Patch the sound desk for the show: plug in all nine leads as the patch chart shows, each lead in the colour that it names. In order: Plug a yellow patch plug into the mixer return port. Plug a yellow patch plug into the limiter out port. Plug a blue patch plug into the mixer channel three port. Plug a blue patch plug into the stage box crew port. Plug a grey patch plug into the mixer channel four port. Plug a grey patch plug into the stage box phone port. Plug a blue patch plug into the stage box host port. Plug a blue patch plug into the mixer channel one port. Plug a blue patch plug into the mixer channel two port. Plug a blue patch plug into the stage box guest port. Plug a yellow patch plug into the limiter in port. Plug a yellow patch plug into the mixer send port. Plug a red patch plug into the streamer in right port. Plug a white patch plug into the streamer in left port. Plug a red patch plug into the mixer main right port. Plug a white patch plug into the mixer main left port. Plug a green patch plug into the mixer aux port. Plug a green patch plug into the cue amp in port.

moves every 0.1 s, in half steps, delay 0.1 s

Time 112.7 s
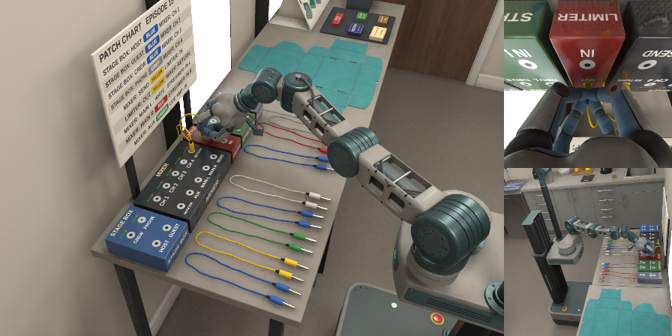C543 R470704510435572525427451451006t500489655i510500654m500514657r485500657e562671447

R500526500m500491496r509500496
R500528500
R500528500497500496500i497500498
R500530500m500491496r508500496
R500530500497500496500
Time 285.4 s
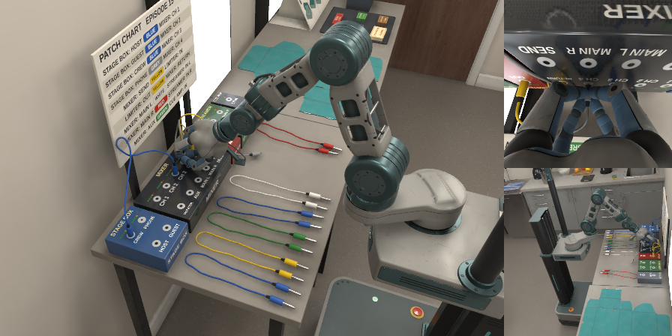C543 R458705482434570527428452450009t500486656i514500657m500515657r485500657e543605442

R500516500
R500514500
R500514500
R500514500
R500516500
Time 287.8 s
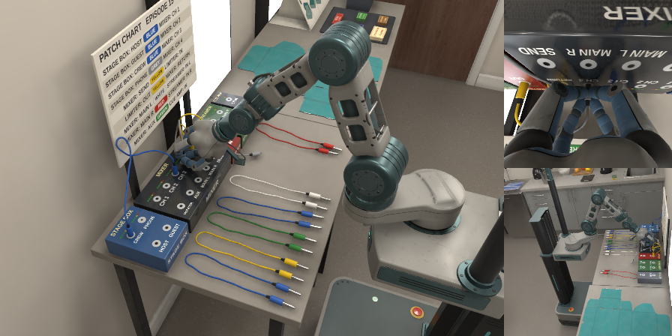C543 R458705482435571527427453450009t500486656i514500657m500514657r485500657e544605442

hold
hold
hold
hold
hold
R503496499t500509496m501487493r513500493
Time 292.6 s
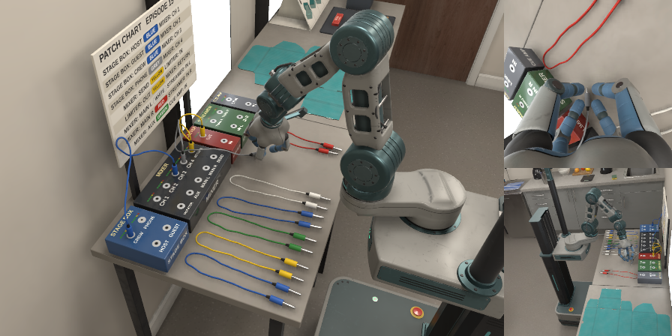C543 R514714502495591541465537414025t500478658i522500657m500522657r478500657e553601444

hold
hold
hold
R501500498501500498500
R498502499
R493506501504500497500
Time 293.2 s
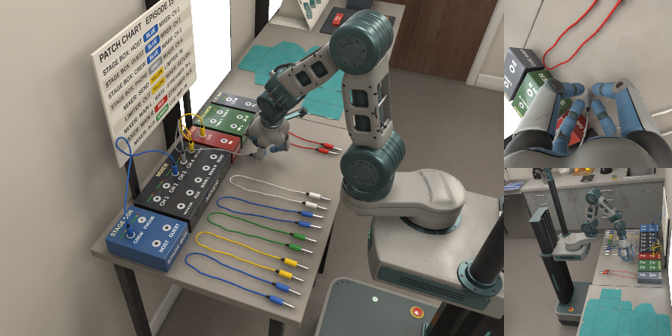C543 R514714502495591542465538414025t500478658i522500657m500522657r478500657e553601445

R492508503504498497500
R491508500504498497500
R493508501504500497500
R493510501504500495500
R493510501504498495500
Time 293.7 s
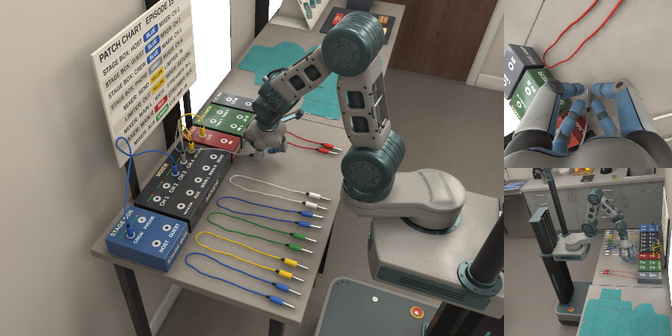C543 R512716503497590544467541415025t500478658i522500657m500522657r478500657e549602445

R492508503504498497500
R492508503504500497500
R495510502
R496508500
R495506502
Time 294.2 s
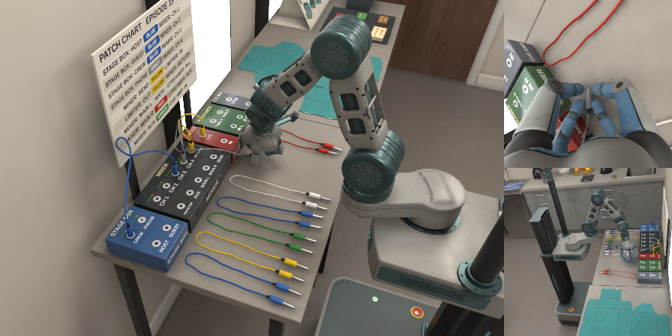C543 R510718503500588547469545416025t500478658i522500657m500522657r478500657e544604446

R495506502
R496506500
R498504499
R498502499
hold
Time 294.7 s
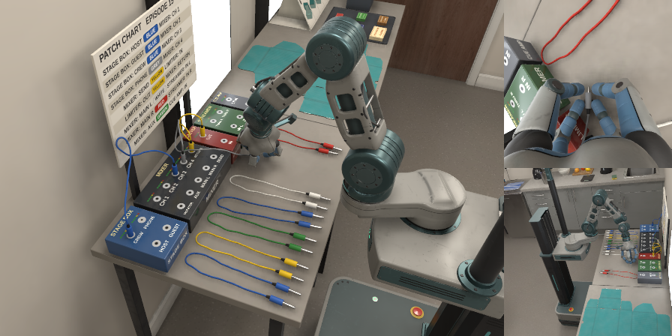C543 R509720503500588547468545416025t500478658i522500657m500522657r478500657e542605447

hold
hold
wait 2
Rt500505500i495500500m500496501r505500500
hold
Rt500506500i495500500m500496500r505500500
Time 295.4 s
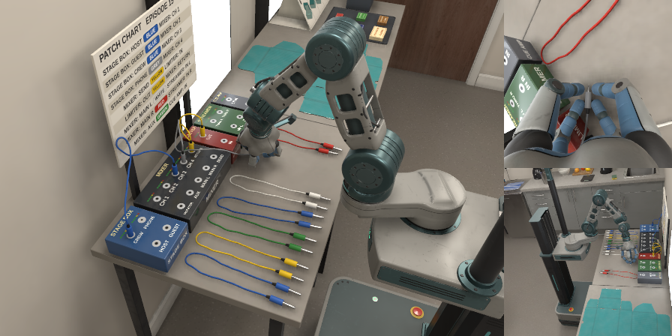C543 R509720503500588547469545416021t500481658i520500658m500521658r480500658e542605447

Rt500506500i495500500m500501500r499500500
Rt500506500i495500500m500501499
Rt500506500i495500500
Rt500506500i495500500
Rt500506500i495500500
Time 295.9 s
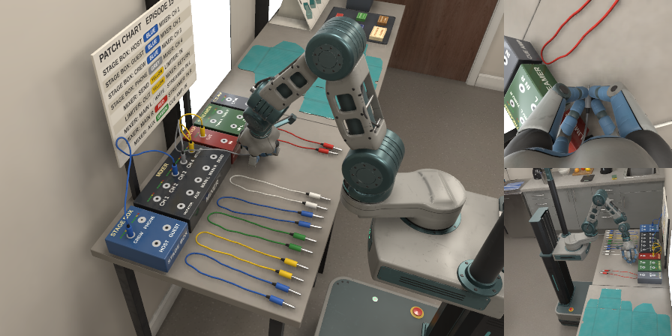C543 R509720503500588547468545416013t500489658i514500658m500521658r479500658e542605447

Ri494500499
Ri493500499
Rt500506496i493500496m500495498r506500497
Rt500509495i488500493m500490496r511500495
Rt500512493i484500490m500486494r515500493
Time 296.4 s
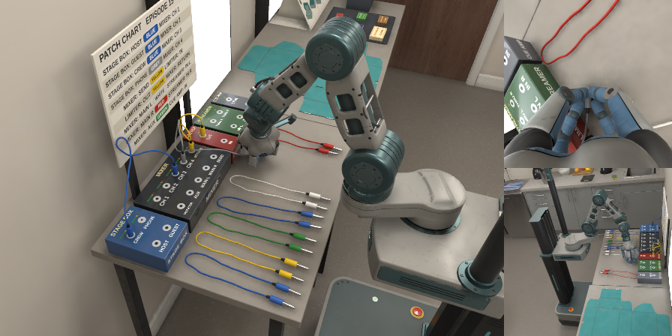C543 R509720503500588547468545416010t500492659i512500659m500521657r480500658e542605447

Rr513500494
Rm500488494
Rr511500495
hold
R502500501
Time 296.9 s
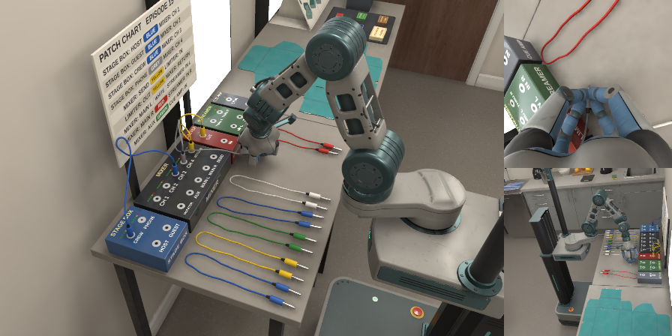C543 R509720503500588547469545416007t500493658i511500658m500518657r483500656e542605447

R504496500
R510492498
R513484495
R511478494
R508472497
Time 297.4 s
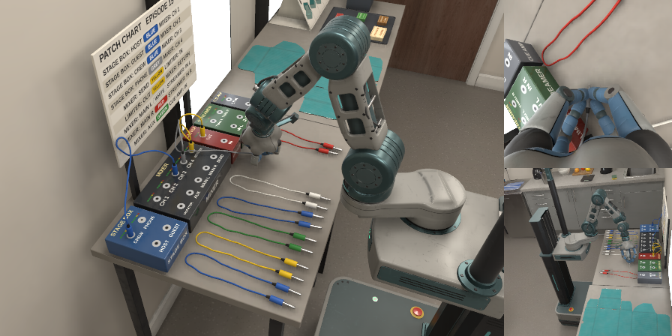C543 R510718503500588547469545416007t500493658i511500658m500518657r483500656e545604446

R504466497498500504500
R499456493495500506500
R494444489494500508500e548484469
R489434481495498511500
R484426473495498511500
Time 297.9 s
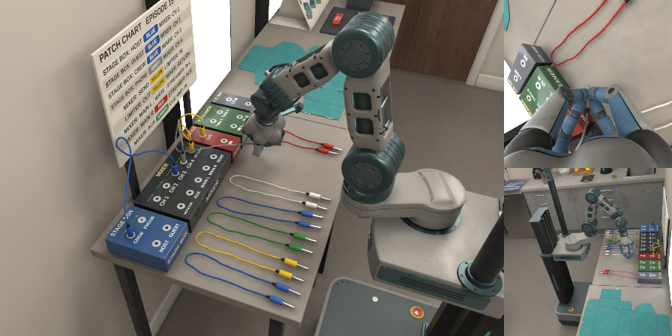C543 R511707501496589545467541415007t500493658i511500658m500518657r483500656e555600440

R480422466495500511500
R477420465493500510500
R476422462493500510500
R476426462495500511500m501488494
R474432461494504513500m501488494r511501495
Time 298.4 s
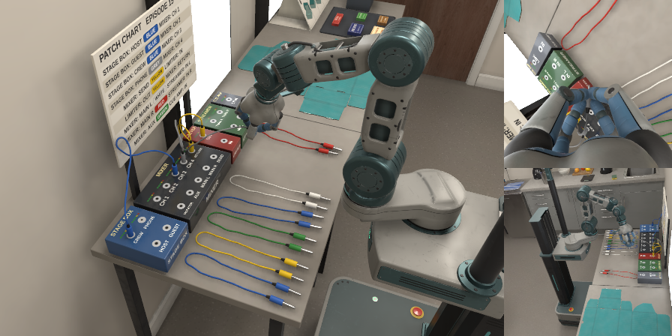C543 R505684491485591540463532413007t500493658i511500658m500518657r483500656e571598429

R474438461491508515500m501488494r511501495
R470438461490510517500m501488494r511501495
R467436458489510519500m501488494r511501495
R464438454489510519500m501488494r511501494
R462440454489512519500m501488494r511501494
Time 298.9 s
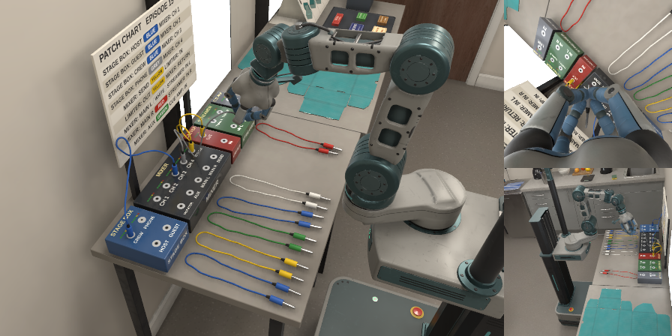C543 R497668481475590535454520414007t500493658i511500658m500518657r483500657e576598425

R459444452488512521500m501488494r511501494
R458448449486512520500m501488494r510501495
R458454447487510518500m501488494r510501495
R458462449487510518500m501488494r510501495
R457470451487512518500m501488494r510501495
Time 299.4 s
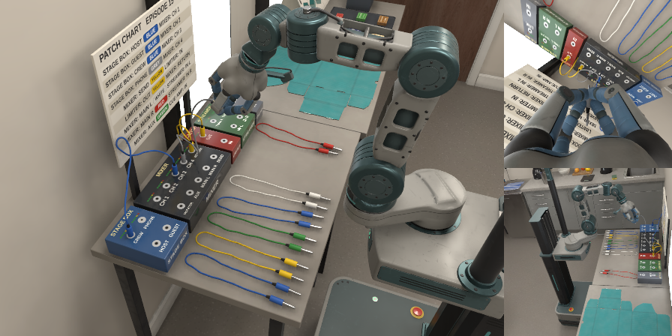C543 R486653467462588528442501418007t500493658i511500658m500518657r483500656e578598423

R457480451485512517500m501488494r510501495
R458496449486512516500m501488494r510501495
R458510447489512515500m501488494r510501495
R457522445490512513500m501488494r510501495
R456534442488512512500m501488494r510501495e480498482
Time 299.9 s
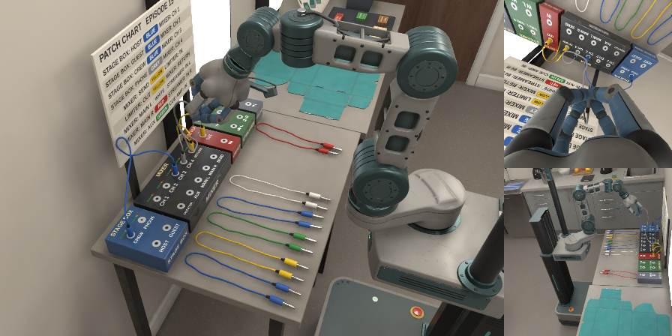C543 R474650453452585523434483427007t500493658i511500658m500518657r483500656e575598422

R455544441488514512500m501488494r510501495
R456550442488514512500m501488494r510501495
R457554445488514512500m501488494r510501495
R459558452488514512500m501488494r510501495
R461558460488512512500m502488494r510501495
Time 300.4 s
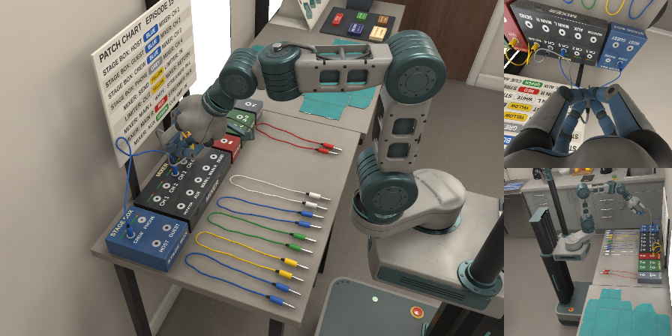C543 R462662437447582520428468439007t500493658i511500658m500518657r483500656e568598418

R466556469490510513500m502488494r510502495
R470552479493510510500m502488494r510502495
R471550486498506510500m502488494r510502495
R473548492502504510500m502488494r510502495
R476548495503502508500m502488494r510502495
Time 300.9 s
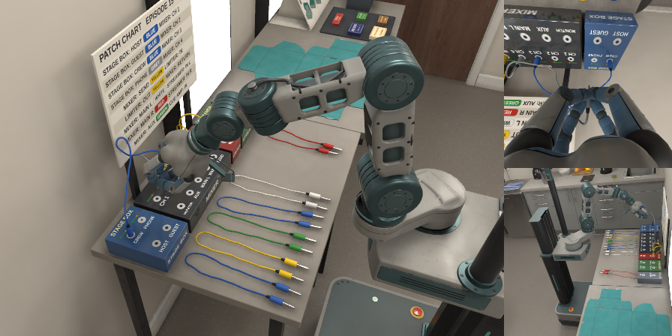C543 R452678429440578520426456449007t500493658i511500658m500518657r483500656e556600415

R476548495506502507500m502488494r510502495
R475550497506502507500m502488494r510502495
R475550497506502507500m502488494r510502495
R478550501505502509500m502488494r510502495
R479550501505502509500m502488494r510502495
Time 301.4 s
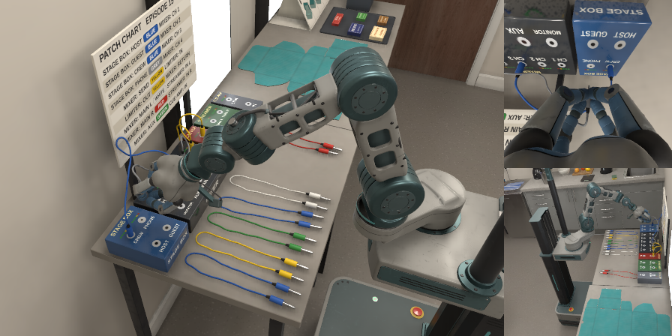C543 R445690428436573524428454449007t500493658i511500658m500518656r483500656e547604412

R481548502504502506500m502488494r510502495
R484536501505502504500m502488494r510502495
R489524504503502504500m502488494r510502495
Rm502488494r510502495
R501502503m502488494r510502495
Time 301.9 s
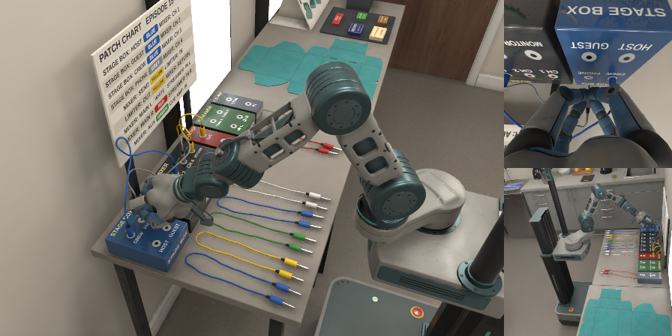C543 R440701428433569528429451449007t500493658i511500658m500518656r483500656e538609410

Rm502488494r510502495
R500500500m502488494r510502495
Rm502488494r510502495
R500502500m502488494r510502495
R499506502m502488494r510502495
R499508502m502488494r510502495
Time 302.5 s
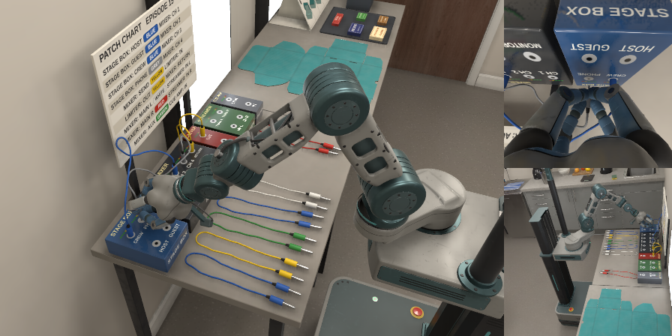C543 R440701428433569528429451449007t500493658i511500658m500518656r483500656e538609410

R497508501501500498500m502488494r510503495
R499510502m503488493r510503495
R499510502m503488493r510503495
R499508502m503488494r510503495
Rm503488494r510503495
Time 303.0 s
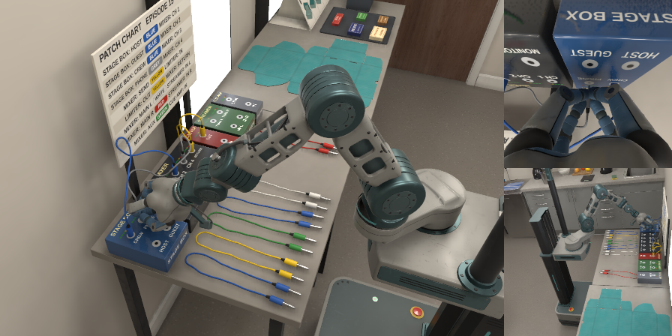C543 R440704429433569528429452449006t500493658i511500658m500518656r483500656e536610410

Rm503488494r510503495
R500500500m503488494r510503495
Rm503488494r510503495
Rm503488494r510503495
R500500500m503488494r510503495
Rm503488494r510503495
R500502500m503488494r510503495
R500504500m503488494r510503495
R500504500m503488494r510503495
R500506500501502498500m503488494r510503495
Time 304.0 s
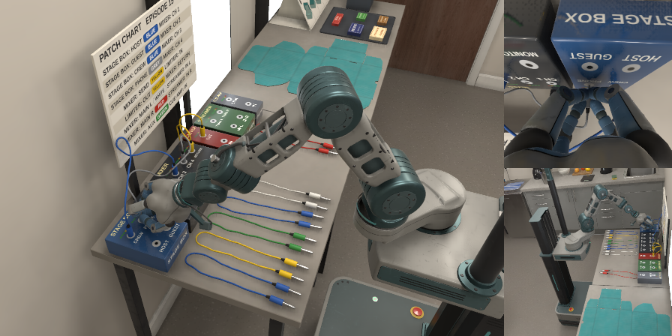C543 R440705429433569528429452449006t500493658i511500658m500518656r483500656e535611410

Rm503488494r510503495
R500500500500500500500m503488494r510503495
Rm503488494r510503495
Rm503488494r510503495
Rm503488494r510503495
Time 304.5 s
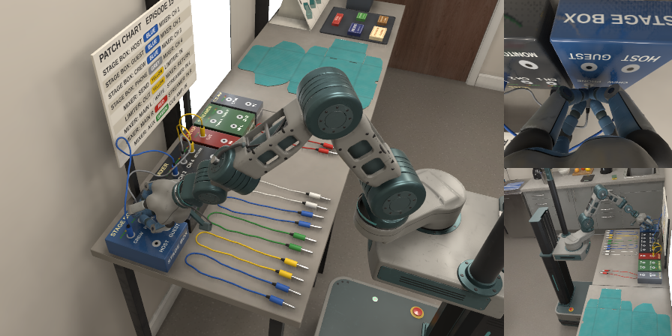C543 R440705429433569528429452449006t500493658i511500658m500518656r483500656e535611410

Rm503488494r510503495
Rm503488494r510503495
Rm503488494r510503495
Rm503488494r510503495
R502500501m503488494r510503495
R502498501m503488494r510503495
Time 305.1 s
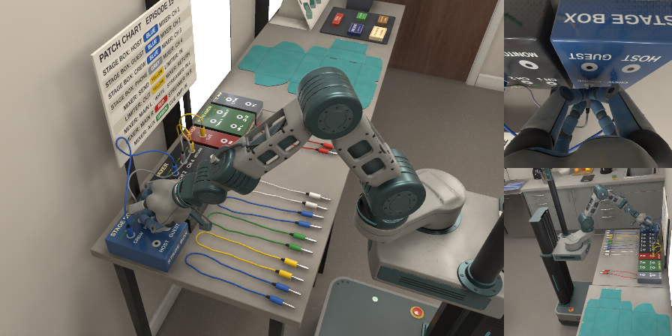C543 R440705429434569528428452449006t500493658i511500658m500518656r483500656e535611410

R502498501m503488494r510503495
R502500501m503488494r510503495
R500502500m503488494r510503495
R500504500m503488494r510503495
R500504500m503488494r510503495
